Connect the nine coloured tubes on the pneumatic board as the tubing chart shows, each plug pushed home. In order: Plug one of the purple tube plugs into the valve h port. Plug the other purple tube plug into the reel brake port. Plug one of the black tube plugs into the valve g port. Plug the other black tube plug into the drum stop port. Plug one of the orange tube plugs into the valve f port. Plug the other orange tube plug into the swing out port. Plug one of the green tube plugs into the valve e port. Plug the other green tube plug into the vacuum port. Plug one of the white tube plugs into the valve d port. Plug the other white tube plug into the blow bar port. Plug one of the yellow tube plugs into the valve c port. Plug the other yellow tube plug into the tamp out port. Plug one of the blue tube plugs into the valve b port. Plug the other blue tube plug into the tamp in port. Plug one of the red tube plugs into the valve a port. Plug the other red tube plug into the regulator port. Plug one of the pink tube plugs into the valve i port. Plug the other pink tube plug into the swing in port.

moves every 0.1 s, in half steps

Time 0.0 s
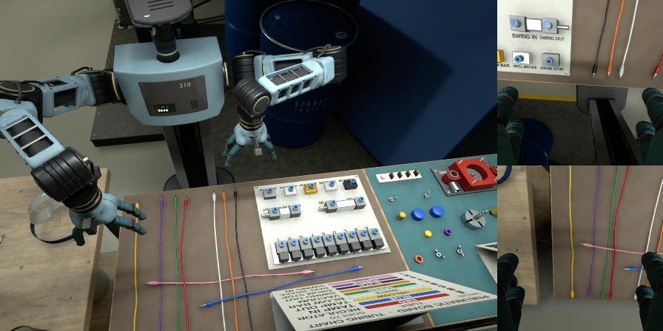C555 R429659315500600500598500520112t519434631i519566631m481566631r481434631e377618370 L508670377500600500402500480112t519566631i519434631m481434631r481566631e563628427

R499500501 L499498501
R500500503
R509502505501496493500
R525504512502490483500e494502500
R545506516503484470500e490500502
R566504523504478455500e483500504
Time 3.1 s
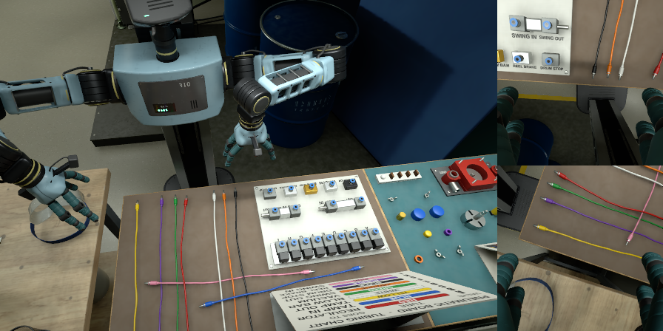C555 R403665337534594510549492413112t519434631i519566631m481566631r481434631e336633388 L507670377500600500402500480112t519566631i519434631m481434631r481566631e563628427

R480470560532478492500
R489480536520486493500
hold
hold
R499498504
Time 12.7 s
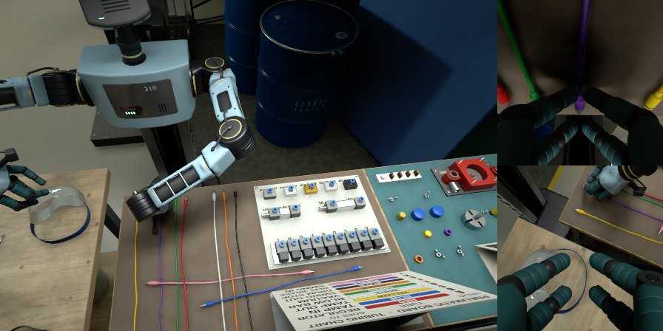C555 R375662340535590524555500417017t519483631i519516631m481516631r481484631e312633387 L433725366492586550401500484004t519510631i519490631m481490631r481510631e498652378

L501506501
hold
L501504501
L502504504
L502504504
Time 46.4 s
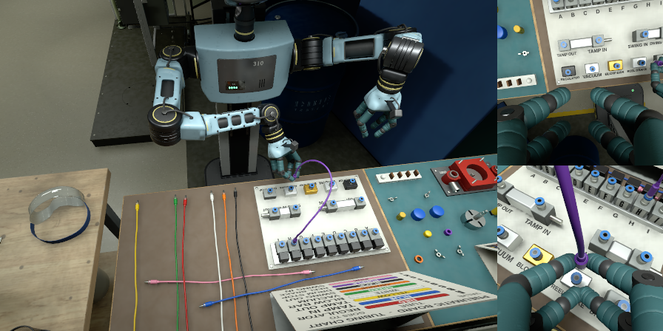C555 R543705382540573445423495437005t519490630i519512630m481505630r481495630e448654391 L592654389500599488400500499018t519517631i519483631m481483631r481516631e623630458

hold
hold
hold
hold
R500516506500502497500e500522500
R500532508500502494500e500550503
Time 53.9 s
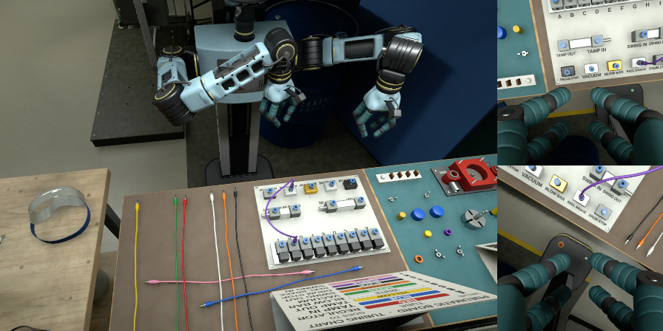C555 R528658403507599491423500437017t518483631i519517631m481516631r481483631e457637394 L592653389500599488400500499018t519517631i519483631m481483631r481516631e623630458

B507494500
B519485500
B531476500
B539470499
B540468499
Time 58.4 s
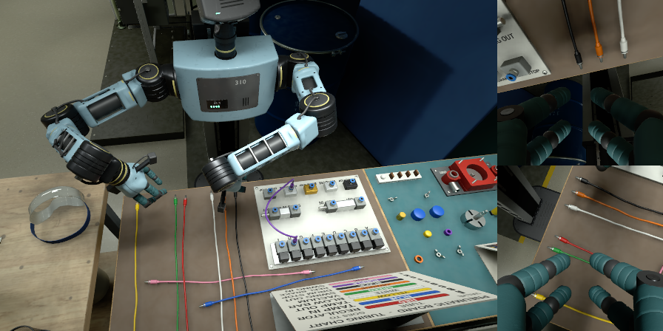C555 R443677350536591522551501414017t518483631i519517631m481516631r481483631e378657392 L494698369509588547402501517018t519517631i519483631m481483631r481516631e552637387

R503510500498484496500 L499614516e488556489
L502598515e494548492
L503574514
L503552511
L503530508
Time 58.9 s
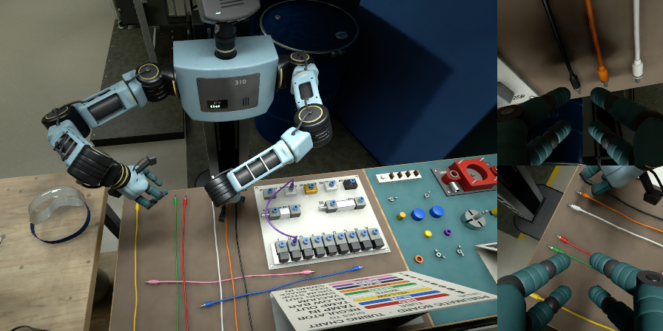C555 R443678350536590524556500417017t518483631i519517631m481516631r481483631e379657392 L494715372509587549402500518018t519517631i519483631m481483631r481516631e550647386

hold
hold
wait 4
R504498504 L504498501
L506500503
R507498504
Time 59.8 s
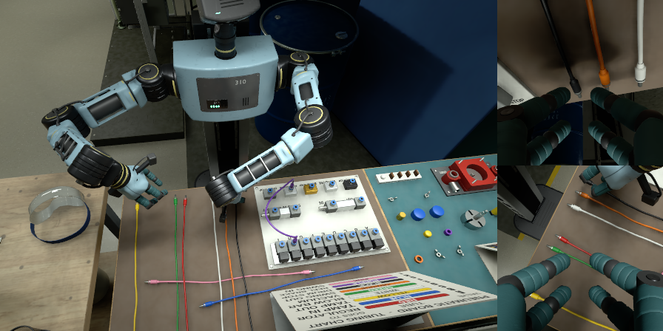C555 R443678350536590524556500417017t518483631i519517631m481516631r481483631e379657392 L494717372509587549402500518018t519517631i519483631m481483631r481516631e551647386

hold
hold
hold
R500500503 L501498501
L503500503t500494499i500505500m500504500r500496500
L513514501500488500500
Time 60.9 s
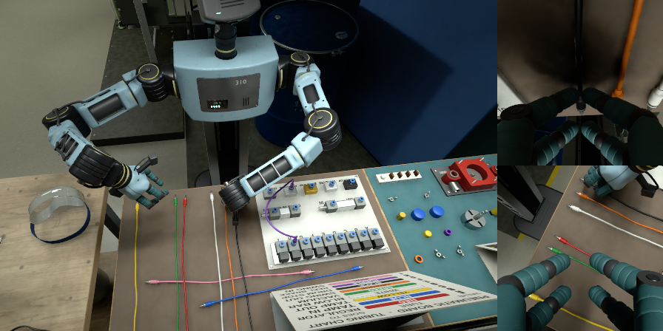C555 R444678350536590524556500417017t518483631i519517631m481516631r481483631e379657391 L497725374499587550400501497002t519509631i519491630m481490630r481509630e558650386

L500512524t500501501i500498501m500499501r500501501
L501504523
L501500525t500502501
L500498530
L500498541
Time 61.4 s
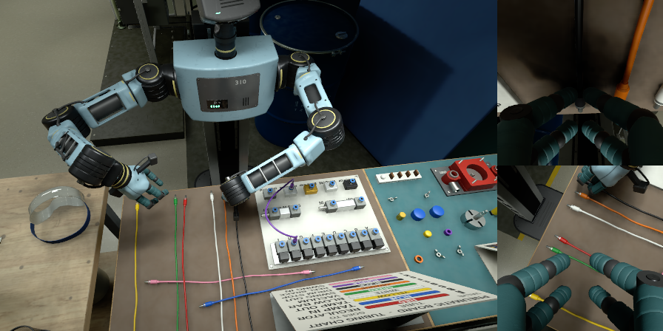C555 R444678350536590524556500417017t518483631i519517631m481516631r481483631e379657392 L497726379498587550400500495004t519510631i519490631m481490631r481510631e560650386

L500498554
L500500562e517486505
L499500567
L500500559
L499500548501500501500
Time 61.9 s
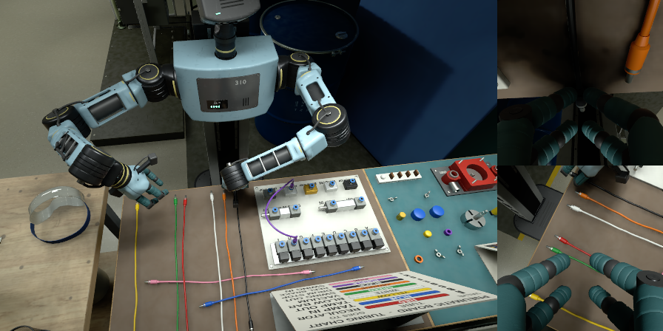C555 R444678350536590524556500417017t518483631i519517631m481516631r481483631e379657391 L496726390498587549400500495005t519510631i519489631m481490631r481510631e563648387

L501498531507500501500
L501498514516500501500t500505500i500495500m500495500r500505500
L503498503526500502500t500508500i500492500m500493501r500507501
L501498496533500503500t500506500i500494500m500494500r500506500
L503498494534500501500
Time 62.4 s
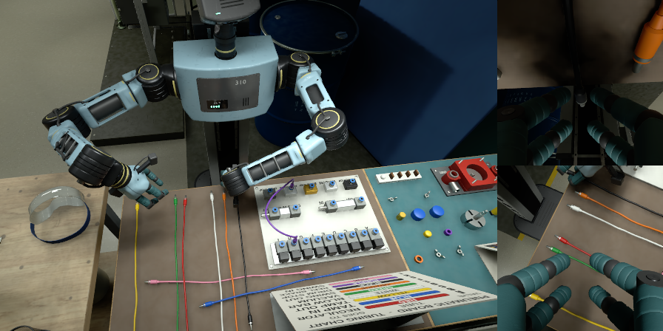C555 R444678350536590524556500417017t518483631i519517631m481516631r481483631e379657391 L496725392497579561400500495018t519517631i519483631m481484631r481516631e563651387

L501498496531500501500
L501498499523500502500r500501500
L501498501513500501500
hold
hold
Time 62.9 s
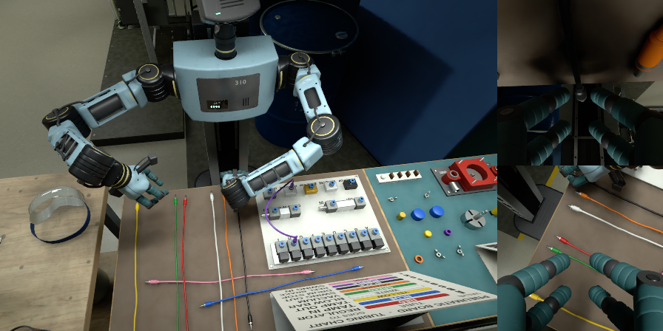C555 R444678350536590524556500417017t518483631i519517631m481516631r481483631e379657391 L496725392497571571400500495019t519517631i519483631m481483631r481517631e561657386

hold
L500502508
L501506514
L501510517
L502512515
hold
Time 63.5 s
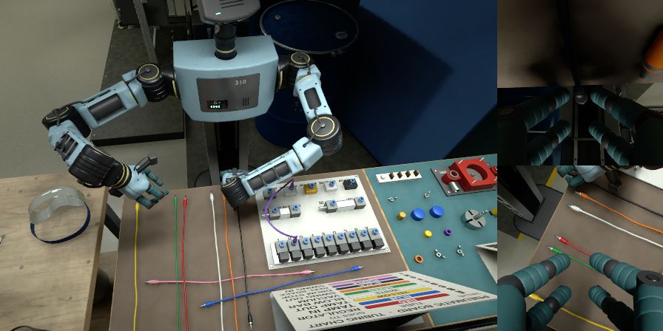C555 R444678350536590524556500417017t518483631i519517631m481516631r481483631e379657391 L496726394497571571400500495019t519517631i519483631m481483631r481517631e561657387

L502504507
hold
Lt500495500i500505500m500505500r500496500
hold
Lt500495500i500506500m500505500r500496500
Lt500495500i500506500m500505500r500496500
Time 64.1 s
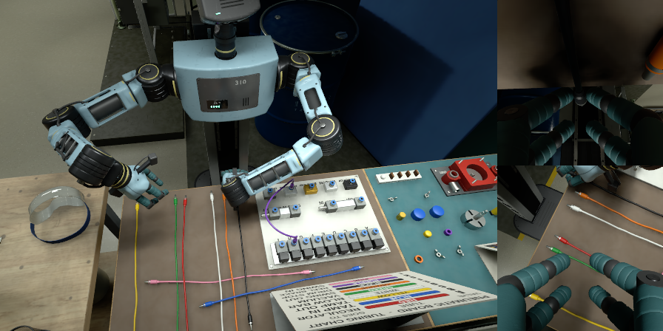C555 R444678350536590524556500417017t518483631i519517631m481516631r481483631e379657391 L496727395497571571400500495010t519513631i519487631m481487631r481513631e561657387

Lt500499500i500501500m500505500r500496500
Lm500505500r500496500
Lm500505500r500496500
Lm500504500r500496500
Lr500496500
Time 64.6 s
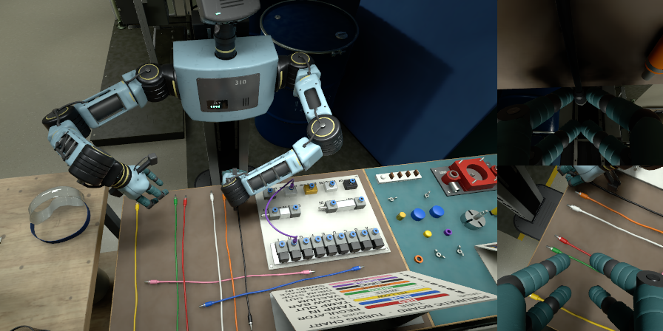C555 R444678350536590524556500417017t518483631i519517631m481516631r481483631e379657391 L496727395497571571400500495010t519513632i519487632m481494631r481508631e561657387

Lt500494498i500509497m500507497r500494497
Lt500485493i500523489m500520488r500481489
Lt500477488i500534479m500531478r500470479
Li500533478m500530478
Lt500484492i500525486m500522486r500479487
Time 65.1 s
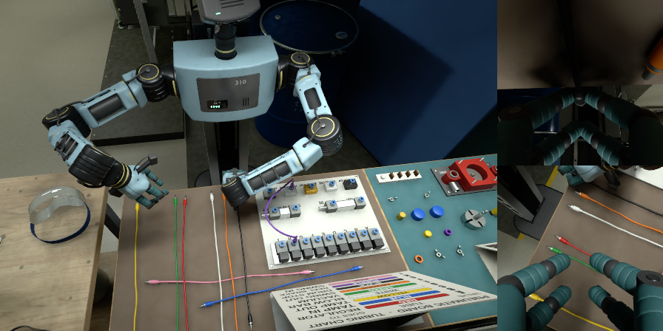C555 R444678350536590524556500417017t518483631i519517631m481516631r481483631e379657391 L496727395497571571400500495005t519510631i519489631m481496630r481506630e561657387

Lt500490496i500518492m500515492r500486493
Li500518491
Lt500489495
Lr500485492
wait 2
Lt500494498i500509496m500508496r500492496
Lt500500501i500500501m500501500r500500501
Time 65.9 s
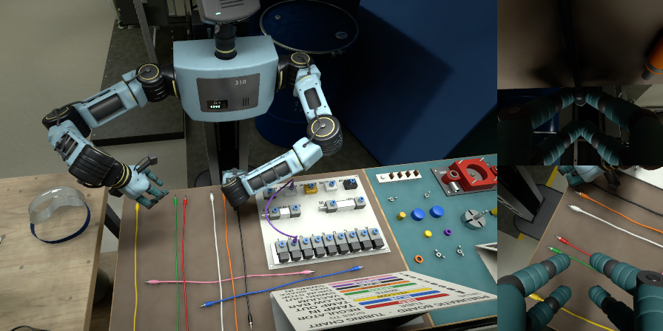C555 R444678350536590524556500417017t518483631i519517631m481516631r481483631e379657391 L496727395497571571400500495007t519511631i519488631m481495630r481507630e561657387

Lt500497499i500507497m500505498r500495498
Lt500487493i500522489m500519489r500481490
Lt500478487i500534478m500531478r500469479
Lt500476486i500536475m500533475r500467476
Lt500478487i500536475
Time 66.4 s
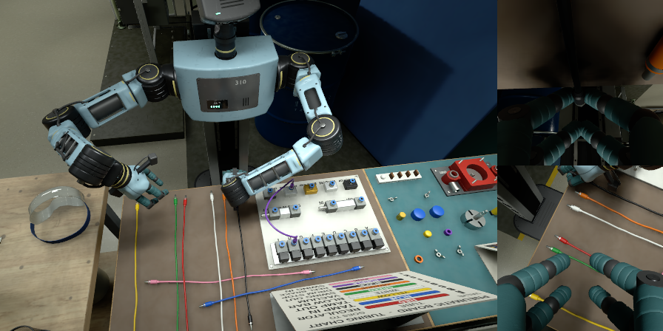C555 R444678350536590524556500417017t518483631i519517631m481516631r481483631e379657391 L496727395497571571400500495005t519510630i519489631m481496630r481506630e561657387

hold
hold
R506500505499506504500 L501490501494500500500t500478488
R510502509499512507500 L501478501490500499500
R519504515496524513500 L500456500483500501500
R526506522494532519500 L500436497476500500500
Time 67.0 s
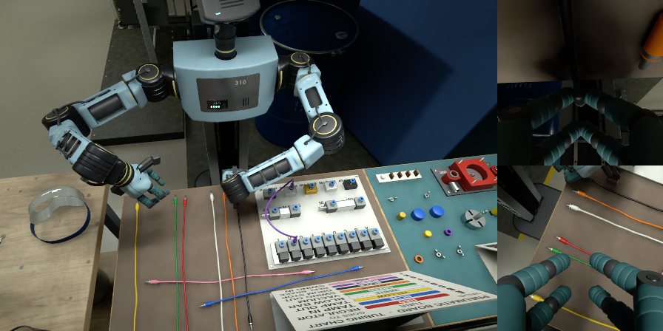C555 R445679351534592521551501414017t518483631i519517631m481516631r481483631e379657392 L496724394497574567400500495005t519510630i519489631m481496630r481506630e562654387

R534508525493540523500 L498412490470502500500e516420509
R537510528493544526500 L496394483469502499500e512410514
R539510528493548526500 L493378475469502499500
R541512527493548526500 L490372469472502498500
R541512527493546526500e524486471 L487366464473502500500
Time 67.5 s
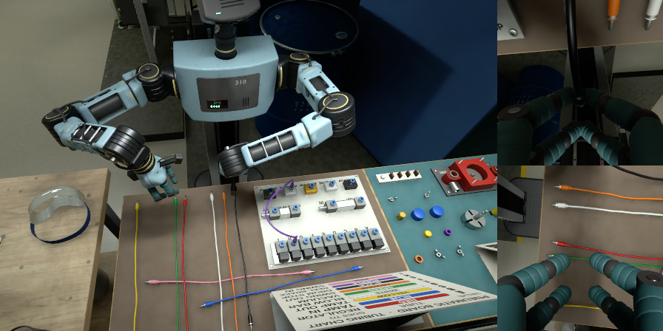C555 R451681355522597508522503403017t518483631i519517631m481516631r481483631e380656390 L495704390498586550400500496005t519510630i519489631m481496630r481506630e565638390

R539510525493544523500 L486366462475504501500
R534508523494536519500 L487364461476504500500
R525506517495526514500 L487364461476504500500
R515502511498516509500 L487364461476502500500e473434527
L484364461475502501500
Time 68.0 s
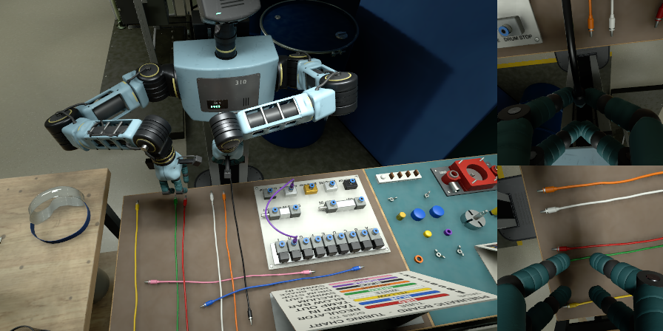C555 R457683359509600500499500400017t518483631i519517631m481516631r481483631e385654385 L492677381499594534400499498005t519510630i519489631m481496630r481506630e562624394

L484364461473502500500
R502498504 L484366461473504500500
L486366460474504498500
L487366458474504498500
L487366458473502500500
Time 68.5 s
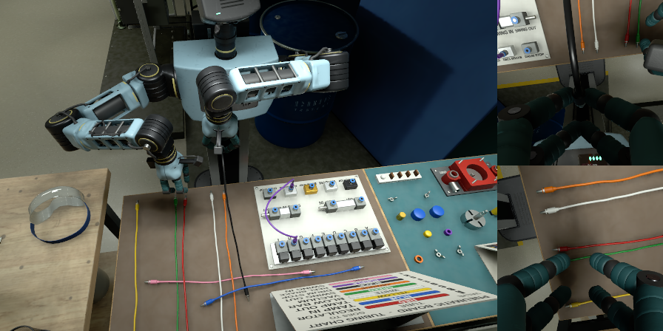C555 R457683359509600500498500400017t518483631i519517631m481516631r481483631e385654385 L489650372500599517400500500005t519510630i519489631m481496630r481506630e554613400

L488370462475502501500
L494390471476504500500
L502420480479506500500
L514468497480506501500e509478519
L527510512483508501500
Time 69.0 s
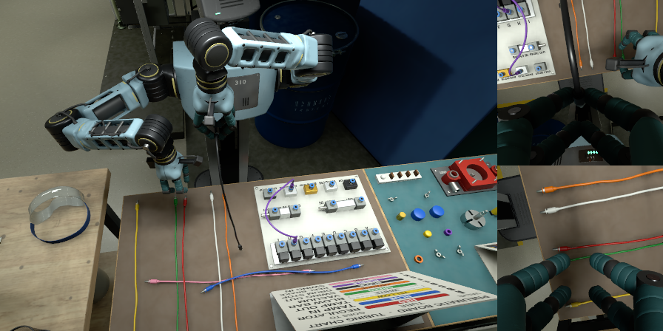C555 R457683359509600500498500400017t518483631i519517631m481516631r481483631e385654385 L487630365500600501400500503005t519510630i519489631m481496630r481506630e545606405

L548550530489510500500
L566572547492512500500
L583572557493512502500
L598560562493512502500t500479488i500537474
L612538567494514500500
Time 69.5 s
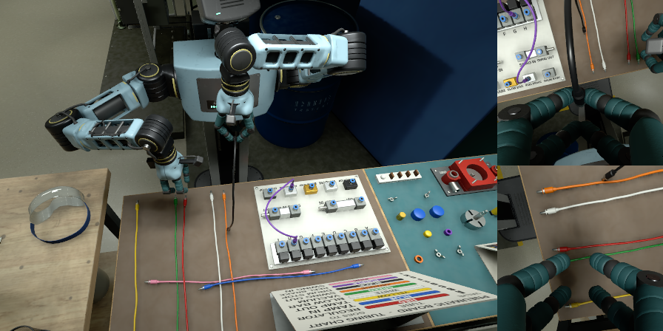C555 R457683359509600500498500400017t518483631i519517631m481516631r481483631e385654385 L500642373499600493401500511005t519510630i519489631m481496630r481506630e567607408

L623520570494514500500e631526555
L630510571494514500500e629532567
R503500503 L635504569494514500500e625540577
R516502504 L636504571494514500500e617552583
R533504503 L633504568497514500500e607562587
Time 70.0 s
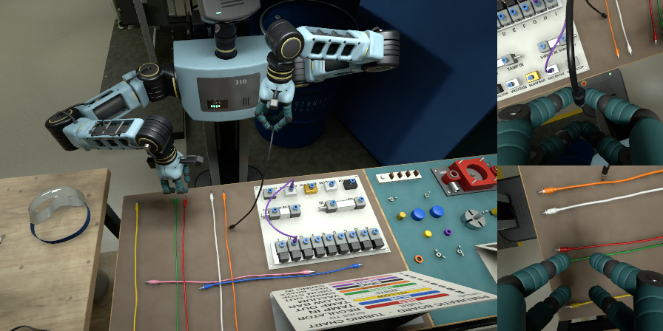C555 R458683359509600500498500400017t518483631i519517631m481516631r481483631e385654385 L525645387497599487402500521005t519510630i519489631m481496630r481506630e594614422

R561506504 L623504564497512500500
R585508505 L609502556497510500500
R606510505 L584502544499508499500
R616512506 L561500531499506499500
R622512506 L535500518
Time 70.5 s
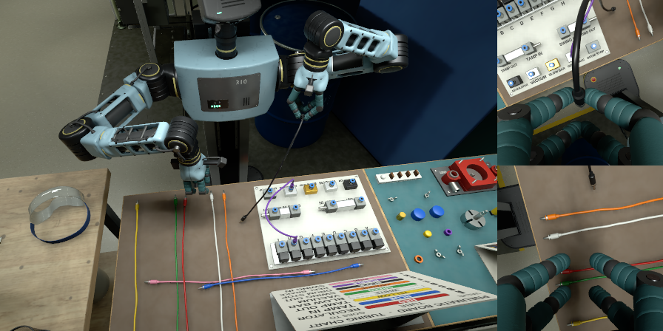C555 R474685360508600500498501400017t518483631i519517631m481516631r481483631e399654375 L545646397495599485404499527005t519510630i519489631m481496630r481506630e608626437

R622512506
R621512508
R612512508
R591510507e581494482
R567506507e558492490
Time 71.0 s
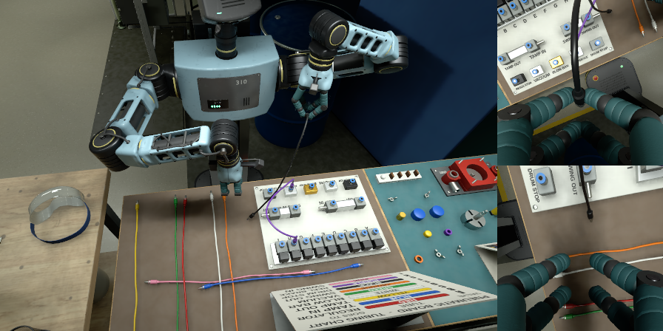C555 R498687361508600500498501400017t518483631i519517631m481516631r481483631e420654368 L548645398495599485404500528005t519510630i519489631m481496630r481506630e609627438

R540502504
hold
hold
R499500501
hold
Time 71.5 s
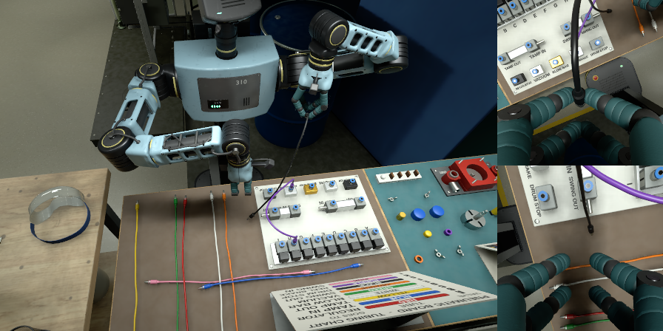C555 R503688361509600500498500400017t518483631i519517631m481516631r481483631e425653367 L548645398495599485404500528005t519510630i519489631m481496630r481506630e609627438

hold
Lt500479489i500537473
hold
R494500500 L494498503
hold
hold
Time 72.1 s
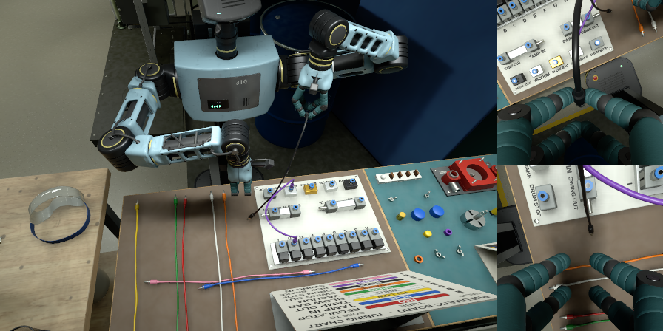C555 R503688361509600500498500400017t518483631i519517631m481516631r481483631e424653367 L547645398495599485404500528005t519510630i519489631m481496630r481506630e609627438

R496498502
hold
hold
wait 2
R500516494501490501500
R502534486503480500500
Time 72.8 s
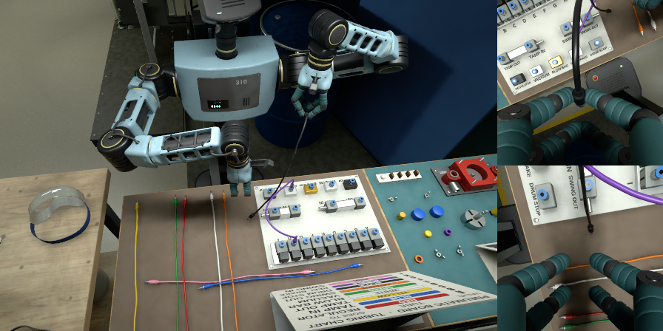C555 R503689360508600501500501400017t518483631i519517631m481516631r481483631e424653367 L547645398495599485404500528005t519510630i519489631m481496630r481506630e609627438

R509566470506464500500
R511592458508452500500
R512608460508450500500
R511610467506456500500
R509590481503470500500
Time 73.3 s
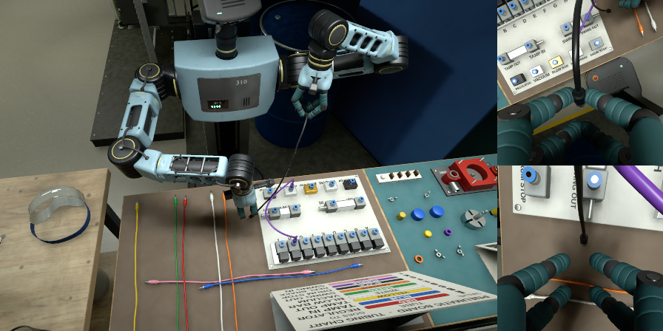C555 R505707353507599508529506405017t518483631i519517631m481516631r481483631e427661367 L547645398495599485404500528005t519510630i519489631m481496630r481506630e609627438

R504566493
R501536499
R499518501
hold
hold
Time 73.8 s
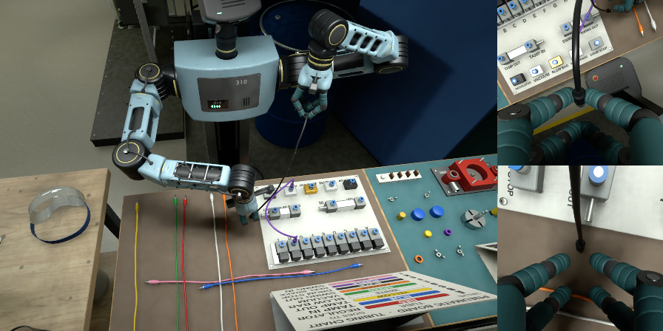C555 R506714353506599509534506406017t518483631i519517631m481516631r481483631e429665368 L547645398495599485404500528005t519510630i519489631m481496630r481506630e609627438

hold
hold
R497512503506502497500
R497528503510504493500
R497546503512506492500e489524506
R499556504511506491500e492528506
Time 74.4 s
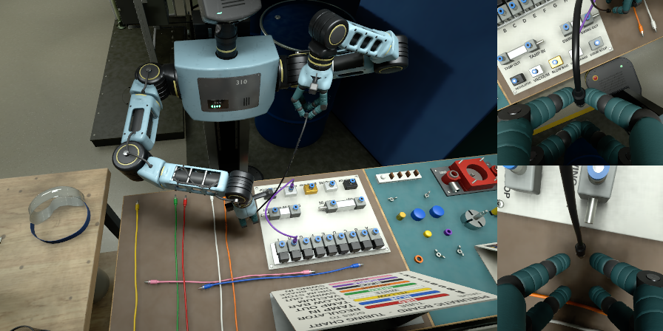C555 R506719353510599513532510406017t518483631i519517631m481516631r481483631e428668368 L547645398495599485404500528005t519510630i519489631m481496630r481506630e609627438

R499552507
R500540508504502496500
R500524506
hold
hold
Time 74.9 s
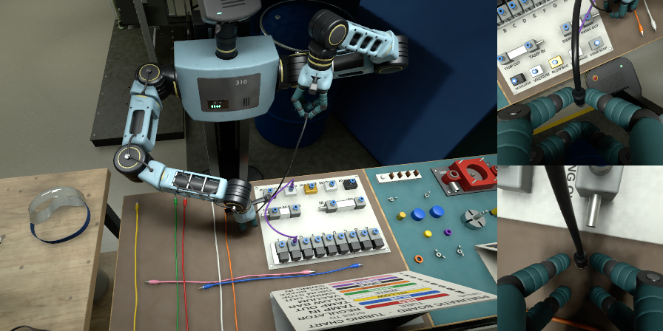C555 R506726354512598516531512406017t518483631i519517631m481516631r481483631e427671369 L547645398495599485404500528005t519510630i519489631m481496630r481506630e609627438

Rt500504500i500496500m500496500r500505500
hold
Rt500504500i500496500m500496500r500505500
Rt500504500i500496500m500496500r500505500
Rt500500501i500500501m500496500r500505500
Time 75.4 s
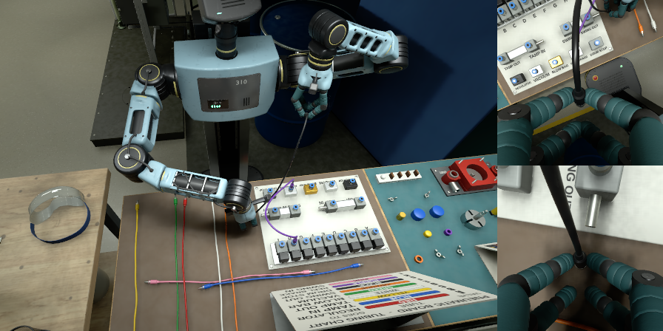C555 R506726354512598516531512406010t518488631i519513631m481511631r481489631e427671369 L547645398495599485404500528005t519510630i519489631m481496630r481506630e609627438

Rt500499500m500496500r500505500
Rm500496501r500505500
Ri500500499m500496500r500504500
Rm500495500
Rt500510496i500484493m500487493r500513493
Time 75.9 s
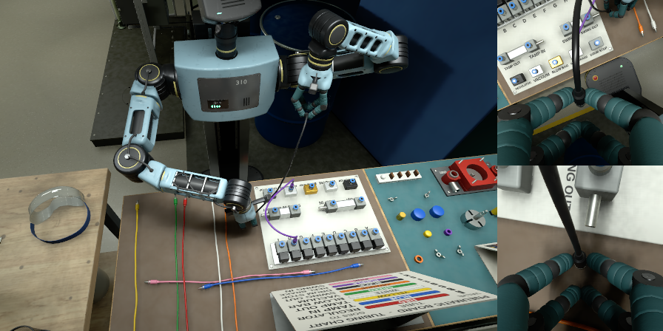C555 R506726354512598516531512406011t518487631i519513631m481507631r481494632e427671369 L547645398495599485404500528005t519510630i519489631m481496630r481506630e609627438

Rt500519491i500471485m500475484r500526483
Rt500524487i500464477m500467475r500534474
Rm500468476
hold
Lt500480489i500537472
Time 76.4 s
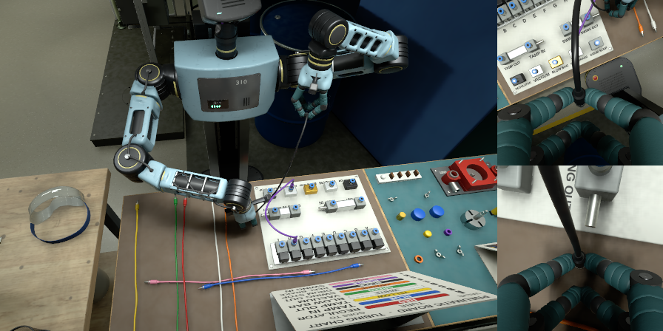C555 R506726354512598516531512406005t518489630i519510630m481505630r481496630e427671369 L547645398495599485404500528005t519510630i519489631m481496630r481506630e609627438

Rt500518491i500473484m500475483r500526482
Rt500512495i500481491m500483490r500518489
Rt500510496i500484493m500486492r500516491
hold
Ri500483492
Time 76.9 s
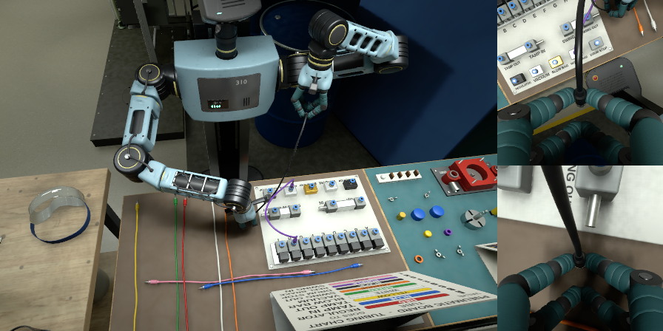C555 R506726354512598516531512406006t518489630i519511631m481506630r481495631e427671369 L547645398495599485404500528005t519511630i519490630m481496630r481506630e609627438

hold
Rt500505498i500491496m500492496r500508496
Rt500501500i500500501m500500501r500499500
Rt500502499i500494498m500495498r500505498
Rt500512495i500479490m500481490r500520489
Rt500520489i500467479m500470479r500531479
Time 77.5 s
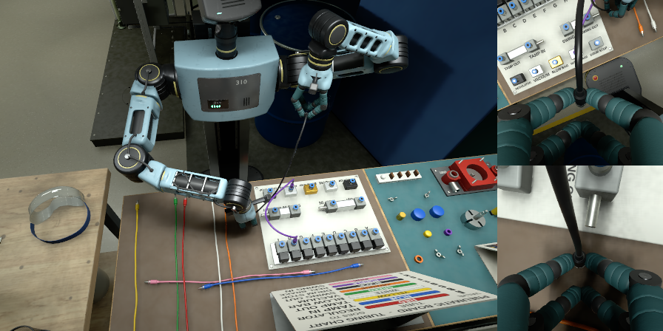C555 R506726354512598516531512406006t518488630i519511631m481506630r481495630e427671369 L547645398495599485404500528005t519511630i519490630m481496630r481506630e609627438

Rt500523487i500465476m500467476r500534475
Rr500533475
hold
hold
R499486501
R499470501 L497500500
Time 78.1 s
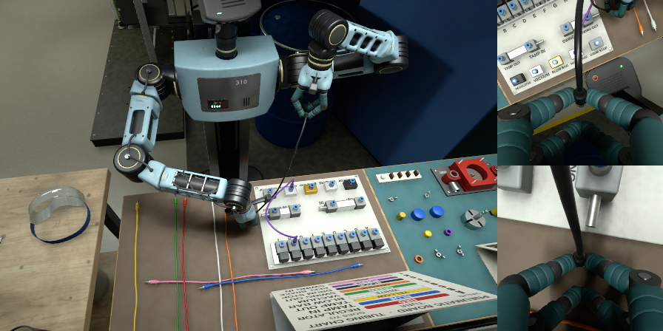C555 R506725354512598516531512406005t518489629i519510631m481506630r481496630e427671369 L547645398495599485404500528005t519511630i519490630m481496630r481506630e609627438

R497444500 L498502487496498499500
R494422497500502497500 L499506469492498500500
R487404488500506492500 L499510436485494502500
R479394475499510486500 L499514409478492504500e496504483
R469390460499516477500 L499518385471490506500e495504479
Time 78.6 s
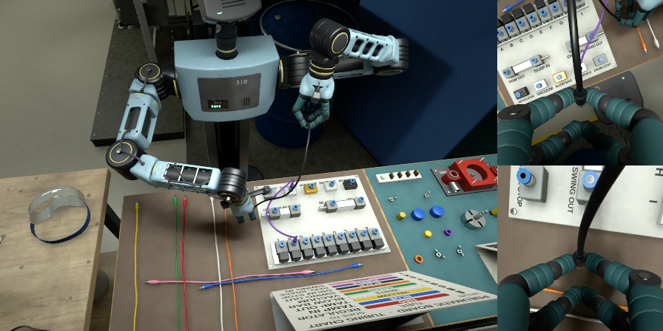C555 R505708351518597515528510404005t518489629i519510631m481506630r481496630e424666368 L548647387495597477403501525005t519511630i519490630m481496630r481506630e609627436

R460386449497520470500 L500520373468488506500
R454386441497524465500 L500520367465488506500i500536474
R451386438497526462500e430472514 L500520364465488506500
R450388436498528460500e437474515 L500520364465488506500
R450388436497528462500e444478517 L501522363465488506500
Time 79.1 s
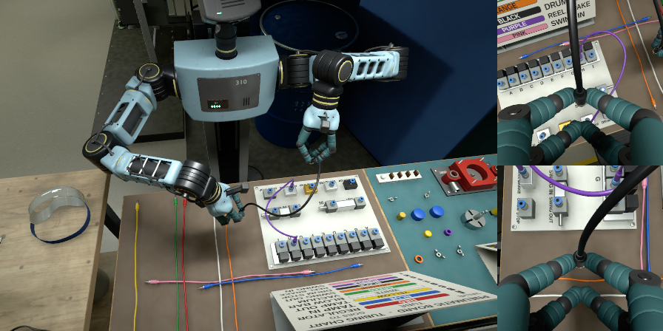C555 R497685339543590508512503401005t518490629i519510631m481506630r481496630e411660370 L548651360494590457401501516005t519511630i519490630m481496630r481506630e607629430

R453386435495528461500 L501522363463488504500
R455388437495526461500t500521489i500465476 L503522364463488504500
R456390438497526462500 L501520368465488506500e481508458
R459398444497524465500 L502520377468488506500
R467416453497520470500 L501516398472492504500
